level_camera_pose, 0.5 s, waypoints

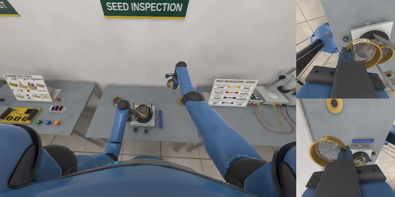R 239 668 607, 0 100 0, 15 0 -99, 5. L -156 759 331, 0 100 -1, 45 1 89, 5. Base. Camera 1750, 0 81 59, 100 0 0
R560667402500600500515500401005 L461690333500600499545501589005 B500500500

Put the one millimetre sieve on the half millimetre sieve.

R560667402500600500515500401000 L480693347500600500544500590000
